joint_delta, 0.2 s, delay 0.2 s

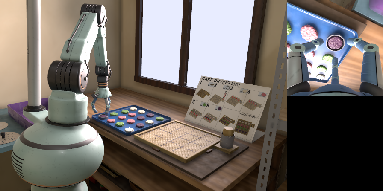R joints -41 42 106 -6 29 -35, 360 322 861, 0 0 -100, 16 99 0, 68, tips 0 -42 146, 36 21 146, -36 21 146. Torso joints 315. Base. Camera -440 -858 1349, 67 70 -26, 73 -69 2

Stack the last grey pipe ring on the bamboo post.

R501535492494473506501t500499500i501501500m499500500
